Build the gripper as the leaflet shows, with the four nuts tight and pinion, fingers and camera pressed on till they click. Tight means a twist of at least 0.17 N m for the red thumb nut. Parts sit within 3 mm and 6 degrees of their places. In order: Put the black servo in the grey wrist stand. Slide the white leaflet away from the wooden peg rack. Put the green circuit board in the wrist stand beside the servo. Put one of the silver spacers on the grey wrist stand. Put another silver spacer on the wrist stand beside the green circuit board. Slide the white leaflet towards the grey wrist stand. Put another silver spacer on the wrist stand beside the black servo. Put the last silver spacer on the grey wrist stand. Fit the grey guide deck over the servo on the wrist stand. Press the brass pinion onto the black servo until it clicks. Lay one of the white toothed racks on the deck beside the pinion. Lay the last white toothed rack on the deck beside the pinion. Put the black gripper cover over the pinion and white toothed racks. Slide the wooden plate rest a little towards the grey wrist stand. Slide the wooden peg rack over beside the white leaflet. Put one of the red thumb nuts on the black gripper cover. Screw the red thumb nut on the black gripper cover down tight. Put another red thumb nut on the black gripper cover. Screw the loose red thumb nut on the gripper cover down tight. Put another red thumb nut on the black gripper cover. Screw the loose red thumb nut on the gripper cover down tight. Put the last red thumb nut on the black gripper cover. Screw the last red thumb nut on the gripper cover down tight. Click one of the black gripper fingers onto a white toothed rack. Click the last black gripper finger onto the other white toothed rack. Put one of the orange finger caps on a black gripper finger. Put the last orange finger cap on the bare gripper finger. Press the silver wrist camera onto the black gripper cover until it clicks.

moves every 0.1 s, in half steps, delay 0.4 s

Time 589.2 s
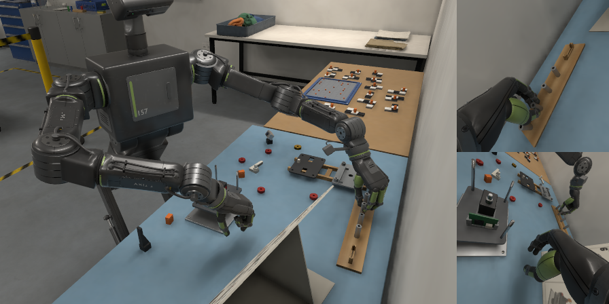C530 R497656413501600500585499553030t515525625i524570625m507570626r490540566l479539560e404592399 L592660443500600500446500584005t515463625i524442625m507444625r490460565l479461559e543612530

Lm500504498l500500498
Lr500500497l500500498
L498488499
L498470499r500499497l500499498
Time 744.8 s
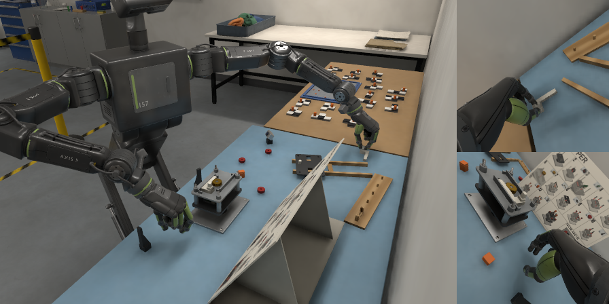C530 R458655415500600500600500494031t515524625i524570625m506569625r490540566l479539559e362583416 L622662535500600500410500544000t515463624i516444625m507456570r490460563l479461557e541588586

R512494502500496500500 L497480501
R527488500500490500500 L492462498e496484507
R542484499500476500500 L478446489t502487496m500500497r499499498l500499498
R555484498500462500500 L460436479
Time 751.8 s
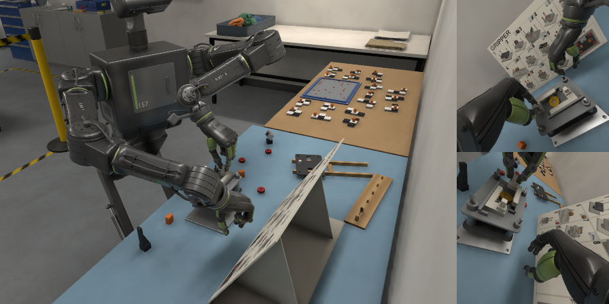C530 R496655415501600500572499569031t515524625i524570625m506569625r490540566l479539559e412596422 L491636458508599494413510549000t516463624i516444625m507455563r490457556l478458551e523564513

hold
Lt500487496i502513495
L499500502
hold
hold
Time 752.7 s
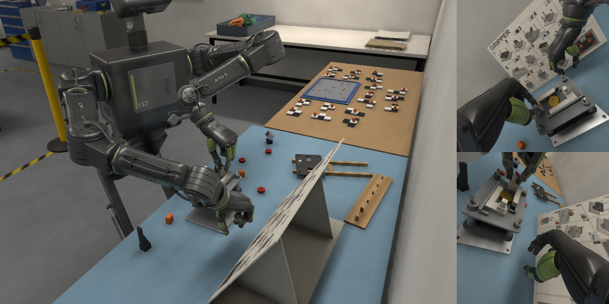C530 R496655415501600500572499569031t515524625i524570625m506569625r490540566l479539559e412596422 L490636458508599494413510549000t515463624i516445625m507455563r490457556l478458551e523564513

hold
hold
hold
hold
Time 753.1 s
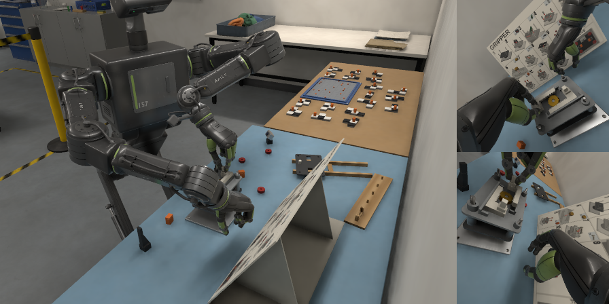C530 R496655415501600500572499569031t515524625i524570625m506569625r490540566l479539559e412596422 L490637458508599494413510549000t515464624i516445625m507455563r490457556l478458551e523564513

hold
L499492502
L499484502
L502488501503500505500
L502494501504500508500
L500498500503500505500e505496506
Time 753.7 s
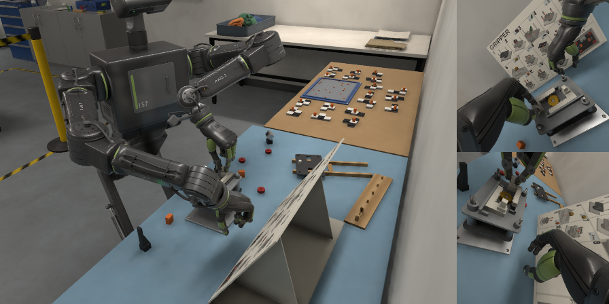C530 R496655415501600500572499569031t515524625i524570625m506569625r490540566l479539559e412596422 L490636458508599494413510549000t515464624i516445625m507455563r490457556l478458551e523564513

L500498500501500503500
Lt503486495i502511495
hold
hold
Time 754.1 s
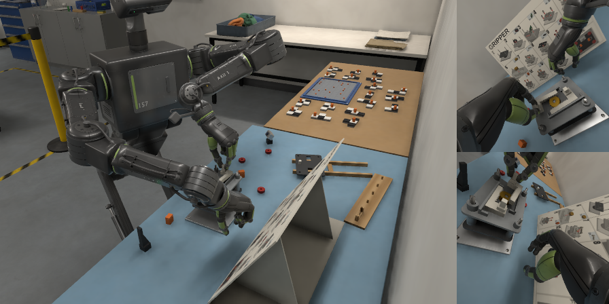C530 R496655415501600500572499569031t515524625i524570625m506569625r490540566l479539559e412596422 L491635458505600496413506549000t514464624i516445625m507455563r490457556l478458551e524563514

hold
hold
hold
L499498504499492504500
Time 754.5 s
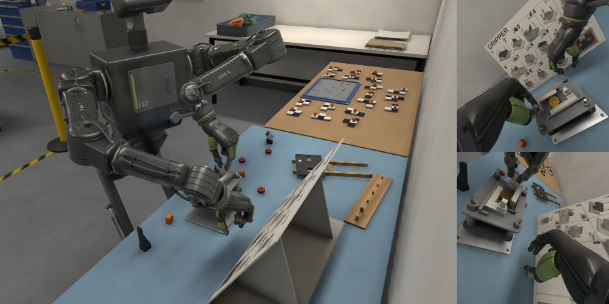C530 R496655415501600500572499569031t515524625i524570625m506569625r490540566l479539559e412596422 L491635458504600496413506549000t515463624i516444625m507455563r490457556l478458551e524563514

L499498504500484506500
L499500502501488504500
L499502502499496502500
L499504502
L499506504
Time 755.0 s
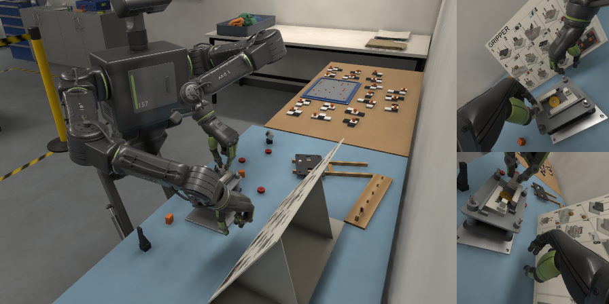C530 R496655415501600500572499569031t515524625i524570625m506569625r490540566l479539559e412596422 L491635458502600496410503544000t515463624i516444625m507455563r490457556l478458551e524563514

hold
L499500502
hold
hold
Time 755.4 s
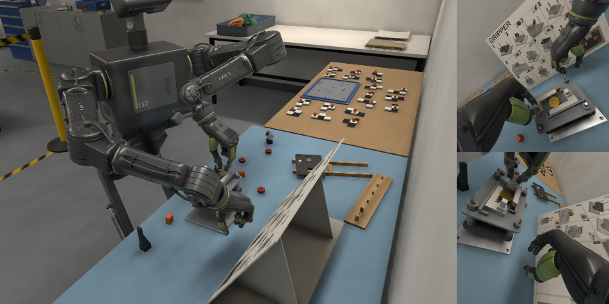C530 R496655415501600500572499569031t515524625i524570625m506569625r490540566l479539559e412596422 L491636458501600496409503542000t515463624i516444625m507455563r490457556l478458551e525564514

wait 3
L499504502
L499512502
L499510502
hold
hold
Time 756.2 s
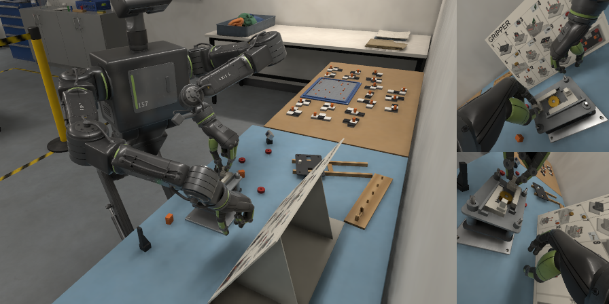C530 R496655415501600500572499569031t515524625i524570625m506569625r490540566l479539559e412596422 L491637458501600496409503542000t515463624i516444625m507455563r490457556l478458551e525565514

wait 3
Lt501494498i501506498
Lt500501500i500501500
Lt500502500i500498500
Lt500504500i499496500
hold
hold
Lt500502500i500498500m500500502r500502503l500501501
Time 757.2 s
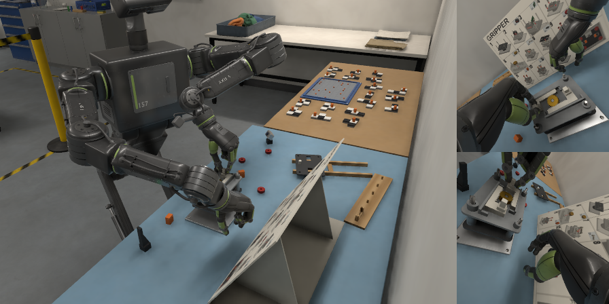C530 R496655415501600500572499569031t515524625i524570625m506569625r490540566l479539559e412596422 L491638458501600496409503542001t515464624i516443625m507455563r490457556l478458551e525566513

Lm500501507r500502506l501502505
L499490502t500502500i500498500m500501505r500502506l500502504
L499478502m499501507r500500503l501502504
L499468502m499499504r500500502l500501504
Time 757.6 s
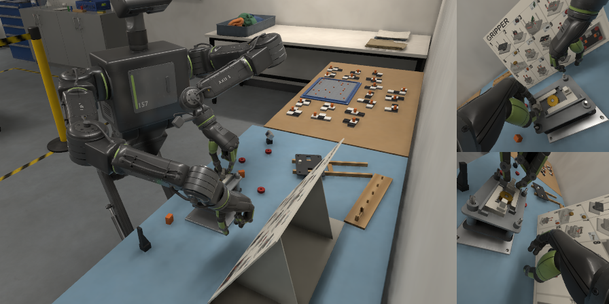C530 R496655415501600500572499569031t515524625i524570625m506569625r490540566l479539559e412596422 L491638458501600496409503542005t515467624i515439625m507455563r490458557l478458551e525566513

L499466502r500500502
L499474502m500500502
L499486502m500500502r500500502l500500502
Lr500500502
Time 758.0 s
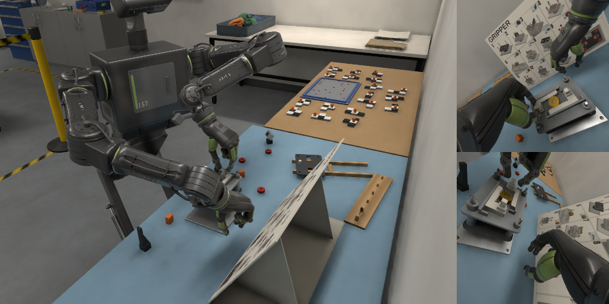C530 R496655415501600500572499569031t515524625i524570625m506569625r490540566l479539559e412596422 L491635458501600496409503542007t515469624i516437625m506456571r490459562l479461556e525564514

Lm500500502r500500502
hold
Lt500502501i500498501
Lt500510502i500487502m499500510
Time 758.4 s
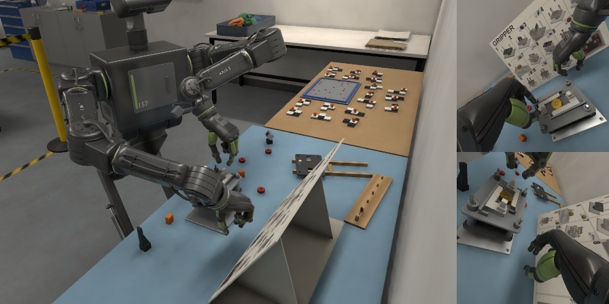C530 R496655415501600500572499569031t515524625i524570625m506569625r490540566l479539559e412596422 L491631458501600496409503542007t515469624i516437625m506456573r490460565l478461560e525562515

Lt500525503i500474502m499490532
Lt500536500i504465500m498462548
Lt500534497i505471498m500439540
Li504482497m501455521
Li505492498m502472502
Lm501489499
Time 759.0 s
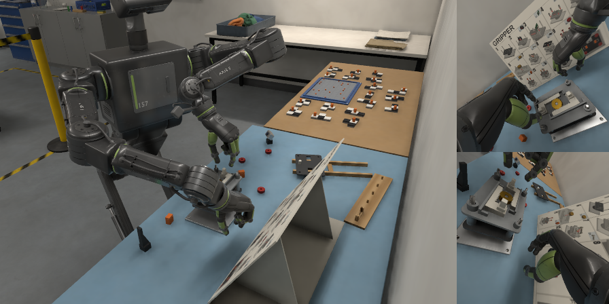C530 R496655415501600500572499569031t515524625i524570625m506569625r490540566l479539559e412596422 L491631458501600496409503542033t515485627i516419628m505454595r490460566l478461560e525562515

hold
hold
hold
R499484502
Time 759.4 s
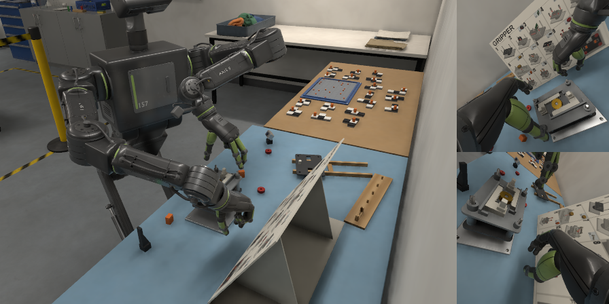C530 R496655415501600500572499569031t515524625i524570625m506569625r490540566l479539559e412596422 L491631458501600496409503542096t515512623i522395624m506399626r490460566l478461560e525562515

R499474502
R499476502
R497486503
hold
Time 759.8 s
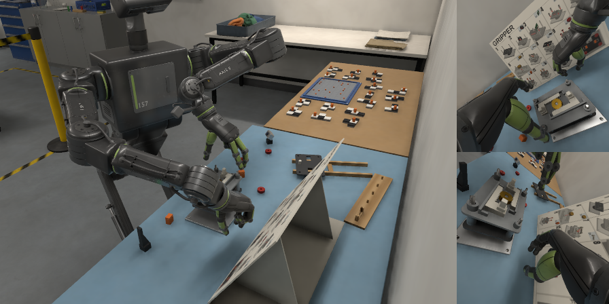C530 R496655415501600500572499569031t515524625i524570625m506569625r490540566l479539559e412595422 L491631458501600496409503542096t515512623i524394624m506394626r490460566l478461560e525562515

R499500502
hold
hold
hold
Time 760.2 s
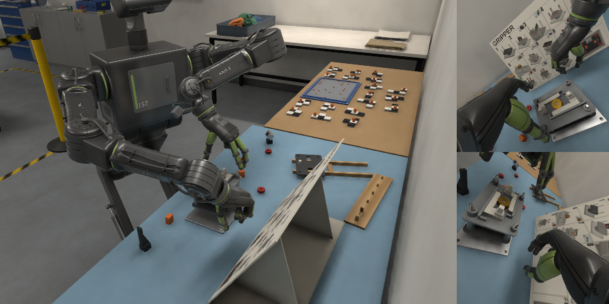C530 R496651415501600500572499569031t515524625i524570625m506569625r490540566l479539559e411593421 L491631458501600496409503542096t515512623i524394624m506394626r490460566l478461560e525562515

B500497503
B500489511
B501477522
B502465534
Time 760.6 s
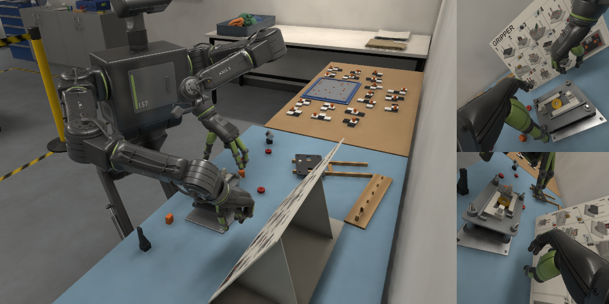C530 R496651415501600500572499569031t515524625i524570625m506569625r490540566l479539559e412594421 L491631458501600496409503542096t515512623i524394624m506394626r490460566l478461560e525562515

B502456543
B503449550
B504444555
B504441557
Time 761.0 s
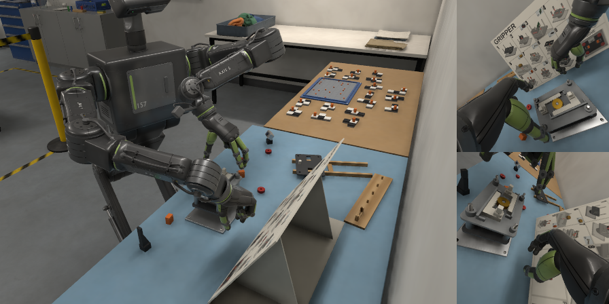C530 R497651415501600500569500573031t515524625i524570625m506569625r490540566l479539559e412594415 L490631458501600496408502538096t515512623i524394624m506394626r490460566l478461560e519562516

B504442556
B504445554
B503451548
B502459540
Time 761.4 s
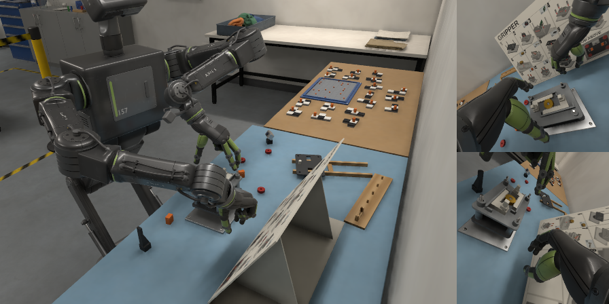C530 R498651412501600500556499583031t515524625i524570625m506569625r490540566l479539559e414594399 L484631454502600496403503523096t515512623i524394624m506394626r490460566l478461560e503562516

B502469530
B501481520
B500492508
hold
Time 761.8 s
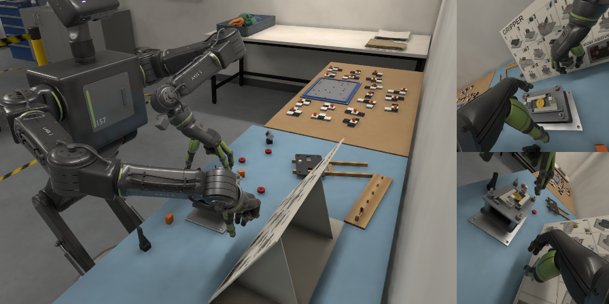C530 R499652410501600501543499590031t515524625i524570625m506569625r490540566l479539559e419594386 L479631448502600497400503508096t515512623i524394624m506394626r490460566l478461560e490562514

hold
hold
hold
hold
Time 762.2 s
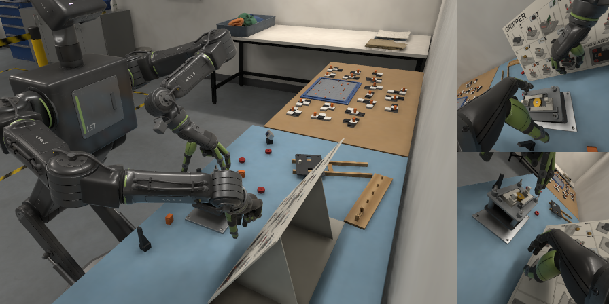C530 R500652410501600500538499592031t515524625i524570625m506569625r490540566l479539559e420594382 L478631447503600497400503503096t515512623i524394624m506394626r490460566l478461560e486562514

hold
hold
hold
L512494510
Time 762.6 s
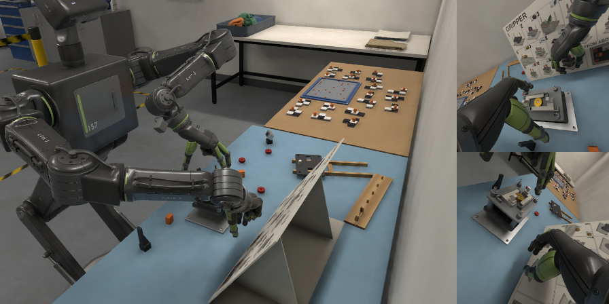C530 R500651410501600500538499592031t515524625i524570625m506569625r490540566l479539559e420594382 L478631447503600497400503503096t515512623i524394624m506394626r490460566l478461560e486562513

L527492521
L544490533
L560488542500502500500
L572488552
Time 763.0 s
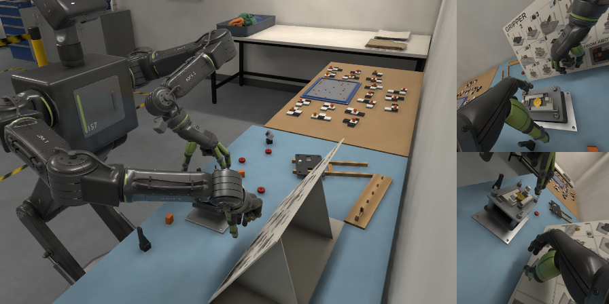C530 R500651410501600500538499592031t515524625i524570625m506569625r490540566l479539559e420594382 L478631448503600497400503503096t515512623i524394624m506394626r490460566l478461560e487562515

L579488556500502500500e504502587
L583492557502502501500e499504582
L584496558502502501500e498512579
L584500558e496516574
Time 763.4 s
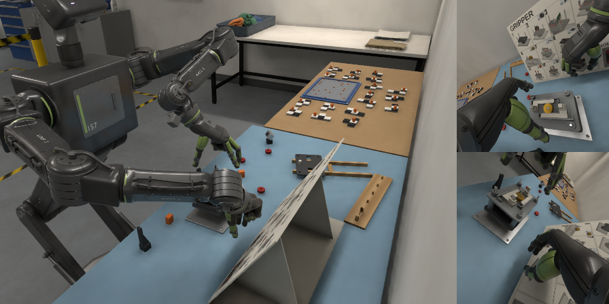C530 R500651410501600500538499592031t515524625i524570625m506569625r490540566l479539559e420594382 L489629455502600497400502504096t515512623i524394624m506394626r490460566l478461560e489563529

L583504557500502500500e492518565
L583510557e492522558
L581514557501502498500e493524550
L581520555e493526542
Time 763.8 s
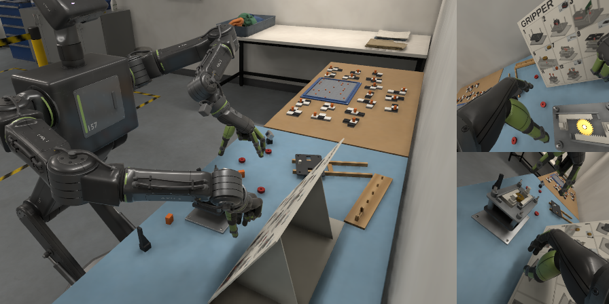C530 R500651410501600500538499592031t515524625i524570625m506569625r490540566l479539559e420594382 L508628468501600498400501505096t515512623i524394624m506394626r490460566l478461560e488565547

L579524554502502501500e494524532
L577528554502502501500e495520523
L576534551501502498500
L574540551501502498500
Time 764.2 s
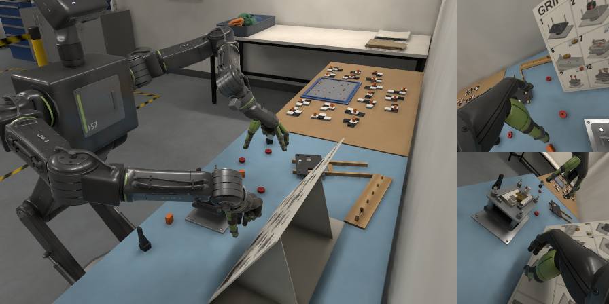C530 R500651410501600500538499592031t515524625i524570625m506569625r490540566l479539559e420594382 L526631481501600498400501507096t515512623i524394624m506394626r490460566l478461560e486570559

L573542548
L566544544500502500500
L557542539e507522492
L545536531501502498500e509516486
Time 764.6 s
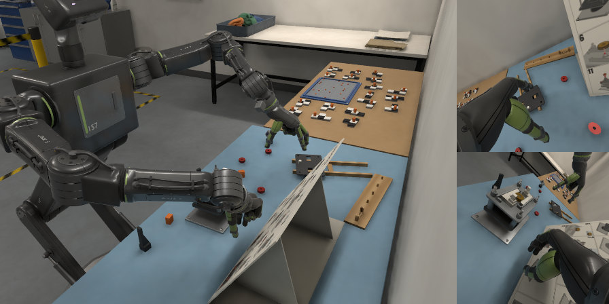C530 R500652410501600500538499592031t515524625i524570625m506569625r490540566l479539559e420594382 L544639493501600499400501509096t515512623i524394624m506394626r490460566l478461560e485575563

L535528523
L524522516
L517516512
L512510508
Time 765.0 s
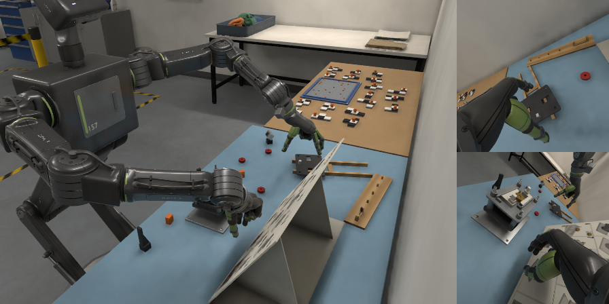C530 R500651410501600500538499592031t515524625i524570625m506569625r490540566l479539559e420594382 L558649504500600500400500510096t515512623i524394624m506394626r490460566l478461560e487580563

L507506504
L503504503
L501502503
hold
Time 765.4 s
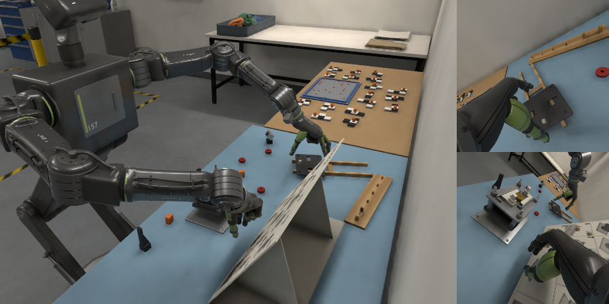C530 R500652410501600500538499592031t515524625i524570625m506569625r490540566l479539559e420594382 L564655507500600500401500510096t515512623i524394624m506394626r490460566l478461560e487582561

hold
hold
hold
hold
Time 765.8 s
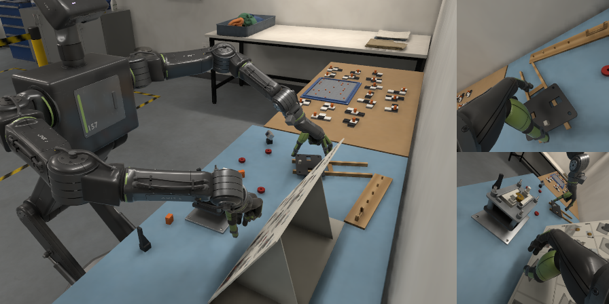C530 R500651410501600500538499592031t515524625i524570625m506569625r490540566l479539559e420594382 L566656508501600500401501510096t515512623i524394624m506394626r490460566l478461560e488583561

L496496499
hold
L496496499
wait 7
R497498497
hold
R496498499
hold
hold
L496504499
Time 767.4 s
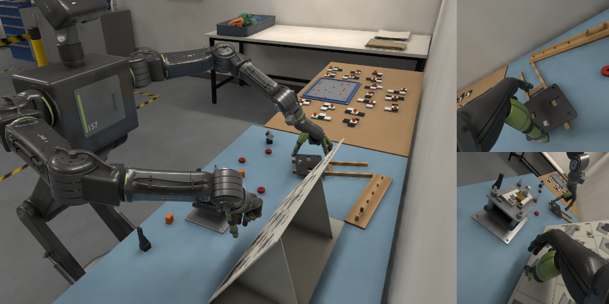C530 R500652410501600500538499592031t515524625i524570625m506569625r490540566l479539559e420594382 L565656508501600500401501510096t515512623i524394624m506394626r490460566l478461560e487583561

L494512498500502500500
L494520498
L498526499
L497530501
L497528501
L496516499
